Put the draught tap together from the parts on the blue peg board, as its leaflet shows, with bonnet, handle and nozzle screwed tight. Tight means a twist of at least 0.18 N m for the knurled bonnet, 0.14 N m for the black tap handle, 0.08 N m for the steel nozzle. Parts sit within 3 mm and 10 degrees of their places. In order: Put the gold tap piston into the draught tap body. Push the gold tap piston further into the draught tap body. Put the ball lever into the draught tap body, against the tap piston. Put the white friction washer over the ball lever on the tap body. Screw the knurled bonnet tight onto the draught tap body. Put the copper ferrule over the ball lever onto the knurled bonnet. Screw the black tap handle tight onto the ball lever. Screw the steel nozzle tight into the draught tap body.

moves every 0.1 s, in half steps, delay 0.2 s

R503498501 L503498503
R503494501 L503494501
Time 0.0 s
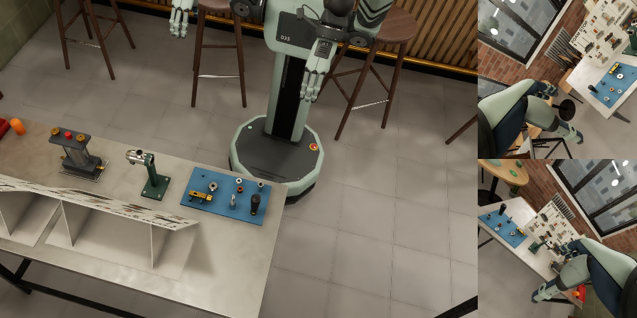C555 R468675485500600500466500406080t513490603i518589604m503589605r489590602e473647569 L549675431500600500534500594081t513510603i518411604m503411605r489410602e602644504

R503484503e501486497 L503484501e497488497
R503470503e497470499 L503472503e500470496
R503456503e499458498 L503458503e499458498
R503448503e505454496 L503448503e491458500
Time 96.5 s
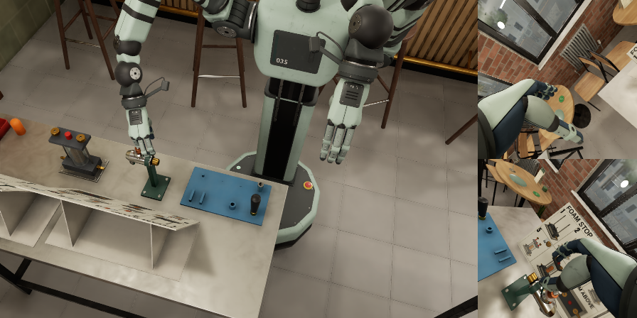C555 R447722413514599500510498400043t513511604i520566605m505567605r492534555e456622478 L546643364500600500527500596081t513510603i518411604m503411605r489410602e594612440

R628534467499470507500
R628534467499470507500
R630536466498470505500
R630536466496470506500
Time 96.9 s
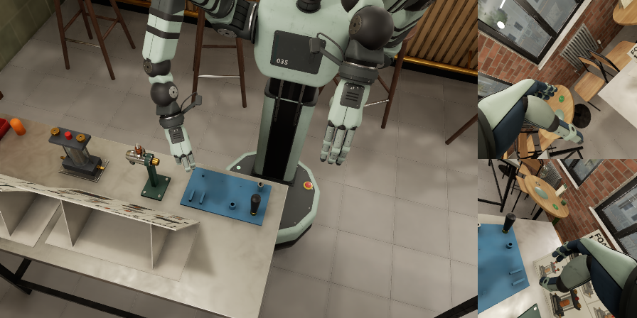C555 R474729405509600502531499405043t513511604i520566605m505567605r492534555e466622465 L546643363500600500527500596081t513510603i518411604m503411605r489410602e594612440

R627534465496470506500
R622534465496472506500
R612534466496472506500
R591538473497476503500
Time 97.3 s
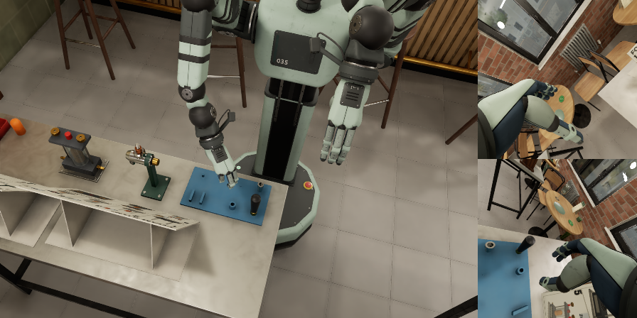C555 R501737397504600502551500414043t513511604i520566605m505567605r492534555e480627451 L546643363500600500527500596081t513510603i518411604m503411605r489410602e594612440

R564544482497482503500
R538538492496488502500
R519524498498492501500
R510512502
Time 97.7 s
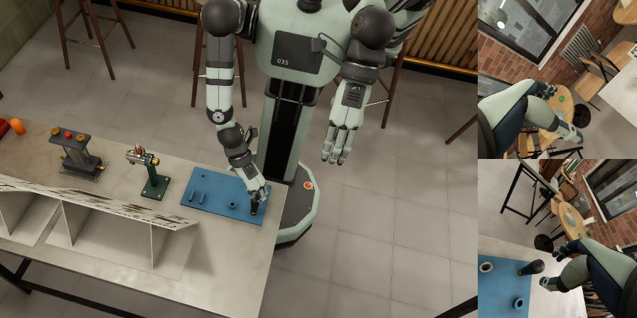C555 R519746392500600501565501424043t513511604i520566605m505567605r492534555e492635441 L546643363500600500526500596081t513510603i518411604m503411605r489410602e594612440

hold
hold
hold
hold
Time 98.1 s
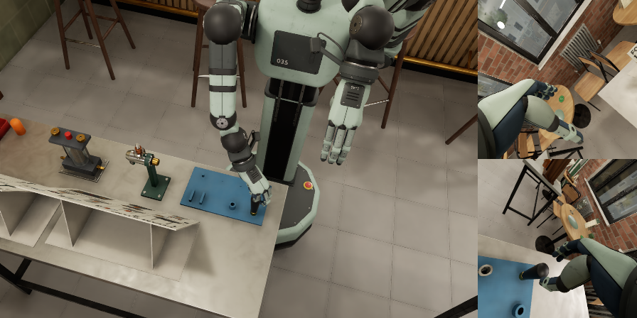C555 R520748391500600500566500425043t513511604i520566605m505567605r492534555e494638439 L546643363500600500527500596081t513510603i518411604m503411605r489410602e594612440

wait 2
R499498503
R496498502
hold
R497500503
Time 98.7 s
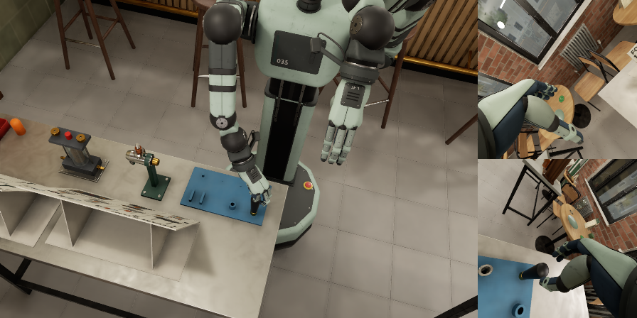C555 R520748391500600500566500425043t513511604i520566605m505567605r492534555e494638439 L546643363500600500527500596081t513510603i518411604m503411605r489410602e594612440

hold
hold
R500512504
R501524506498498501500
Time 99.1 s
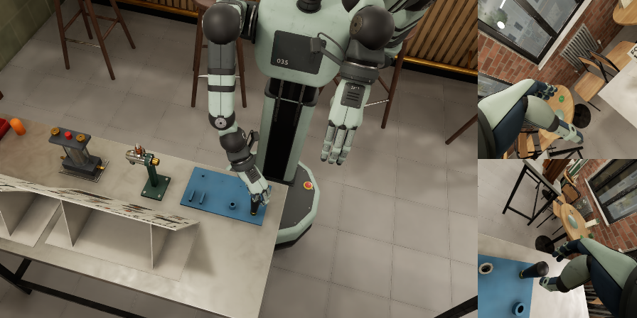C555 R520748391500600500566500425043t513511604i520566605m505567605r492534555e493638439 L546643363500600500527500596081t513510603i518411604m503411605r489410602e594612440

R501532506
R500534504
R499528503
R499518503
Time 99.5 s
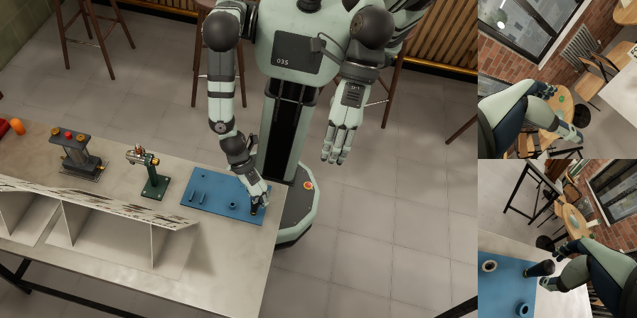C555 R520754392500600499567500426043t513511604i520566605m505567605r492534555e493642437 L546643363500600500527500596081t513510603i518411604m503411605r489410602e594612440

hold
hold
hold
R502500504t500504500i500496500m500496500
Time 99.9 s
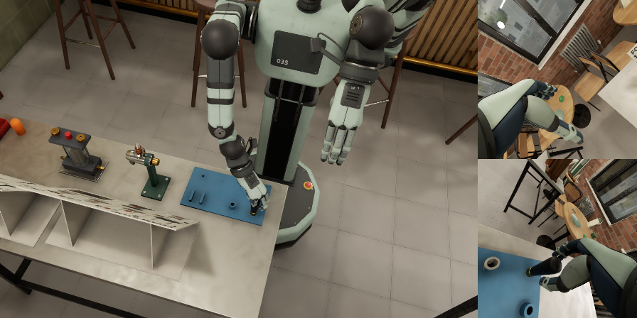C555 R520757392500600499567500426043t513511604i520566605m505567605r492534555e493645435 L546643363500600500527500596081t513510603i518411604m503411605r489410602e594612440

R503502501t500506500i500495500m500495500
R503502501i500495500m500495500
Rt500504500i500495500m500495500
Rt500504500i500495500m500495500
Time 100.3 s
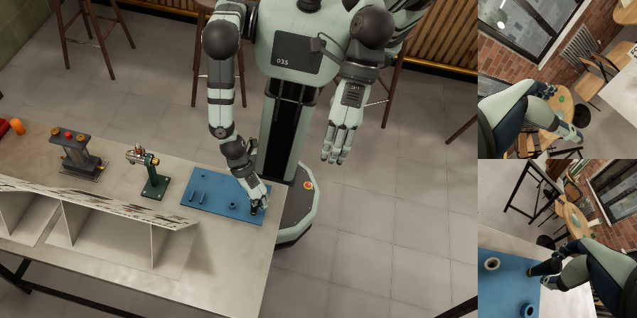C555 R520758392499600499567500426035t513515604i520563605m505563605r492534555e493646435 L546643363500600500527500596081t513510603i518411604m503411605r489410602e594612440

Rt499504500i500495500m500495500
Rt499504500i500495500m500495500
Rt500499500i500499500m500497500
Rt501507499i500497499m500497499
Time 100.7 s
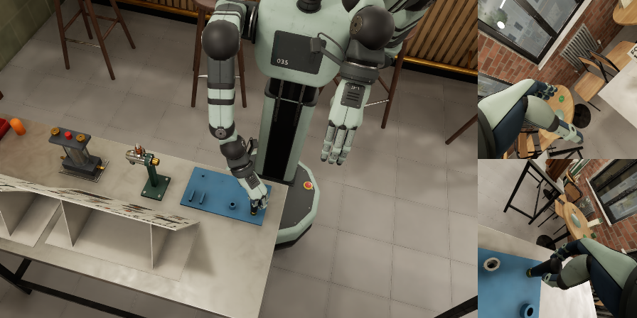C555 R520758392500600499567500426026t513519605i520557606m505558605r492534555e493646435 L546643363500600500527500596081t513510603i518411604m503411605r489410602e594612440

Rt502516496i499494498m500494497r500500498
Rt502522493i499491497m500492496
Rt502520494r500500498
R499494503t501520494i499489497m499490496r500500498
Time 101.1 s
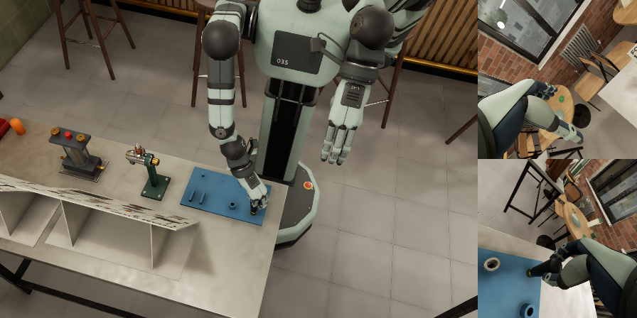C555 R520758392499600499567500426023t513520604i520556605m505556605r492534554e493646435 L546643363500600500527500596081t513510603i518411604m503411605r489410602e594612440

R499478503i498489497r500500498
R494456505500496500500r500500498
R471436513500484500500
R443426523500472500500t502519494r500500498
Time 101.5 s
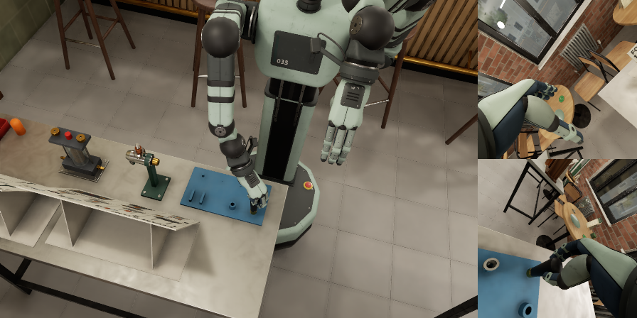C555 R520755392500600499567500426022t513521604i520556605m505556605r492534552e493644436 L546643363500600500527500596081t513510603i518411604m503411605r489410602e594612440

R419422530500462500500
R403424532502456499500
R394428532502452499500r500501498
R392432533500452500500
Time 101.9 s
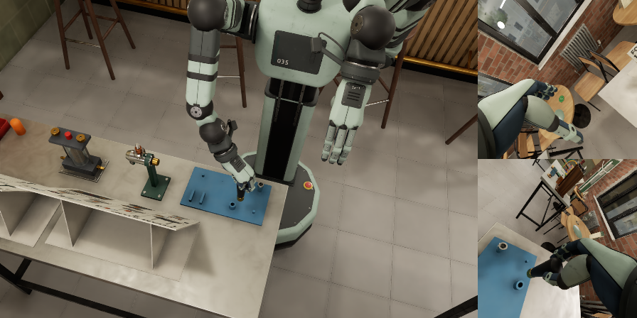C555 R506739397499600499582500443022t513521604i520556605m505556605r492534550e485634444 L546643364500600500527500596081t513510603i518411604m503411605r489410602e594612440

R391432531500452500500
R391430531500452500500
R391430531501454502500r500501499
R390430534501454502500
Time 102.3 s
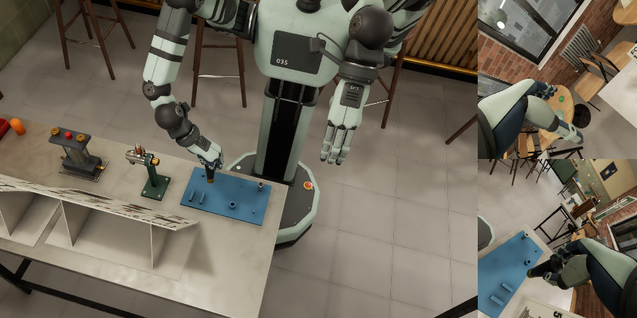C555 R483725403500600499597500474022t513521604i520556605m504556605r492535548e472629453 L546643363500600500527500596081t513510603i518411604m503411605r489410602e594612440

R390430534502452499500
R389432532502452499500
R391442531501456502500
R397456530501458502500
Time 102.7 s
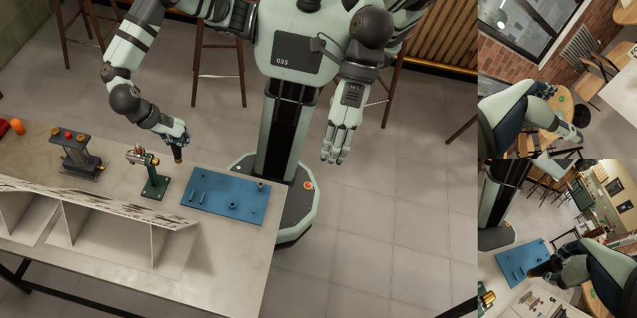C555 R460710410501600499600499509022t513521604i520556605m504556605r492536547e458631461 L546643364500600500527500596081t513510603i518411604m503411605r489410602e594612440

R415474529501464502500
R433488526501472502500
R455494518501482502500
R473498512501488502500e495516494
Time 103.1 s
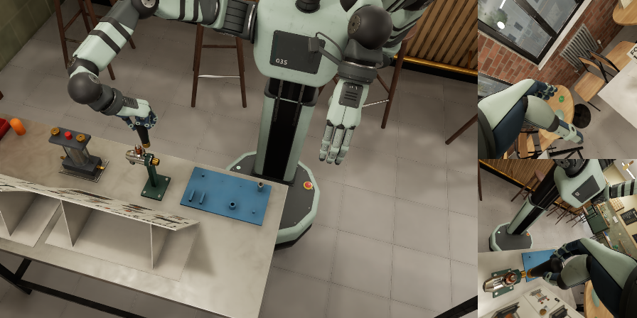C555 R439702416501600499593500537022t513521604i520556605m504556605r492536547e443643467 L545643364500600500527500596081t513510603i518411604m503411605r489410602e594612440

Re499506494
R500500504
R502498504500500500500
hold
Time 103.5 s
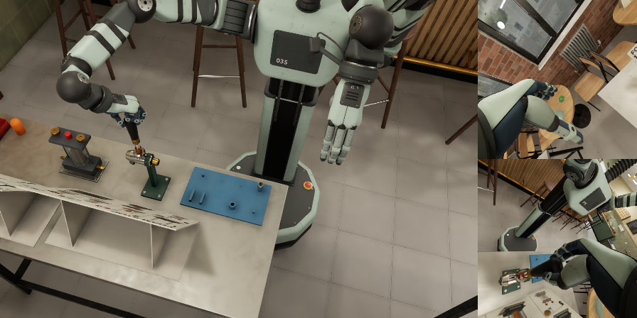C555 R434702417500600499590500544022t513521604i520556605m504556605r492536547e441647467 L546643363500600500527500596081t513510603i518411604m503411605r489410602e594612440

hold
R505498502
hold
hold
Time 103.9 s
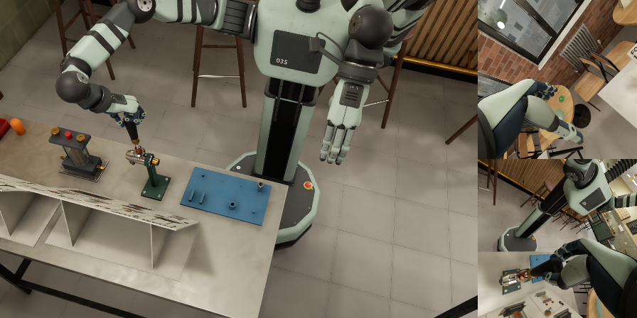C555 R433702418501600499590500544022t513521604i520556605m504556605r492536547e441647468 L546643364500600500527500596081t513510603i518411604m503411605r489410602e594612440

hold
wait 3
R507498501
hold
hold
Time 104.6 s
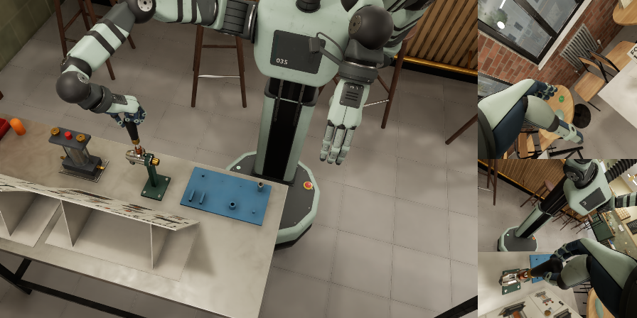C555 R433702418500600499590500544022t513521604i520556605m504556605r492536547e441647467 L546643364500600500527500596081t513510603i518411604m503411605r489410602e594612440

hold
R504500505
R504504505
R504506505t500519494m501490497
R505506502
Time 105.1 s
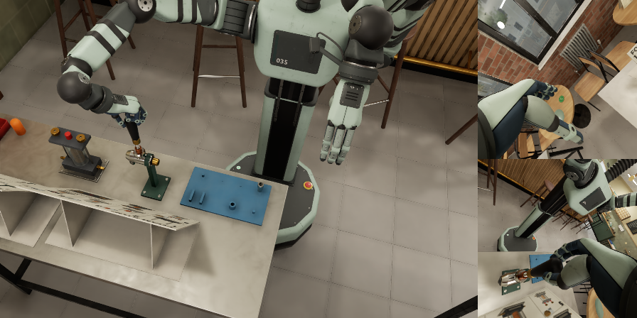C555 R434702418500600499590500544022t513521604i520556605m504556605r492536547e441647467 L546643364500600500527500596081t513510603i518411604m503411605r489410602e594612440

R505506502
R503506503
R503506503
R503508503
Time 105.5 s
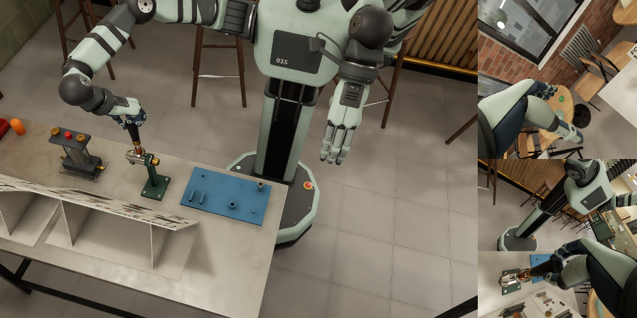C555 R434704418500600499590500544022t512521604i520556605m506557606r492536547e441647467 L546643364500600500527500596081t513510603i518411604m503411605r489410602e594612440

R503508503t503519494
R503506503
R503506503
R503508503
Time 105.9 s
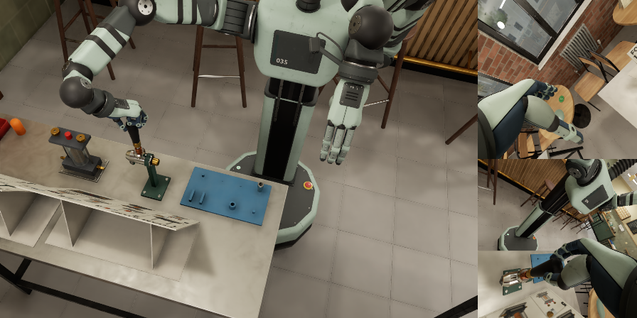C555 R434706418500600499590500544022t512521604i520556605m506557606r492536547e441648466 L546643364500600500527500596081t513510603i518411604m503411605r489410602e594612440

R503508503
R503508503
hold
R503496503
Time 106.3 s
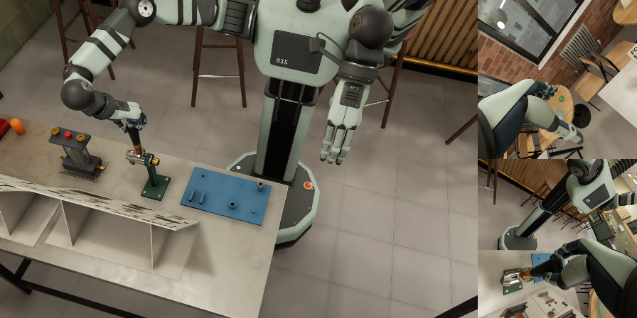C555 R434708418500600499590500544022t512521604i520556605m506557605r492536547e441648466 L546643364500600500527500596081t513510603i518411604m503411605r489410602e594612440

hold
hold
R503498503
hold
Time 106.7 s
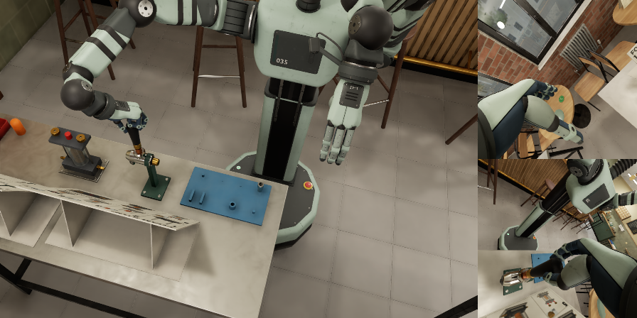C555 R434708418501600499590500544022t512521604i520556605m506556605r492536547e441649466 L546644363500600500527500596081t513510603i518411604m503411605r489410602e594612440

hold
R503498503500526500500
R503500503500556500500
R506500504500582500500t504520494m499490496
R508500503500598500500
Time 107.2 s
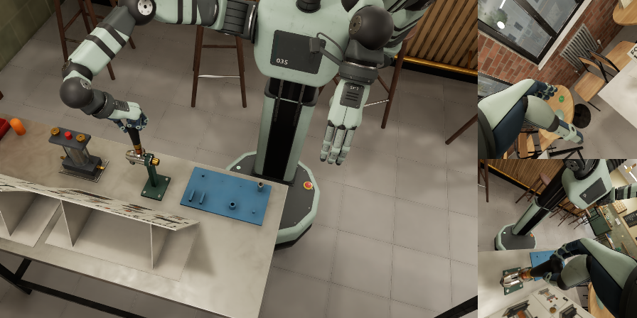C555 R434708417500600499595500532022t512521604i520555605m506556605r492536547e441648467 L546643363500600500527500596081t513510603i518411604m503411605r489410602e594612440

R507500501500606500500
R505500502500608500500
R505500502500608500500e554424533
R505500502500608500500
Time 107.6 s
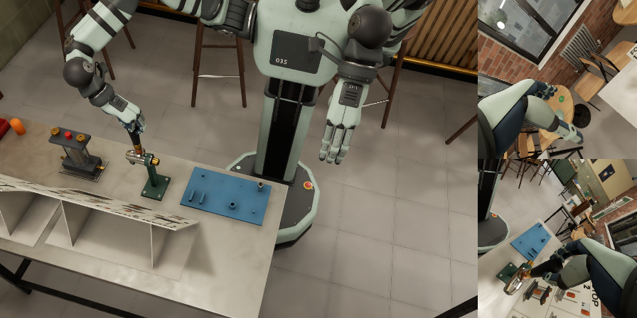C555 R434708417500600499592500461022t513520604i520555605m505556605r492536547e446635473 L546643364501600500527500596081t513510603i518411604m503411605r489410602e594612440

R505500502500608500500
R505500502501608502500
R504500500501608502500
R504498500500608500500
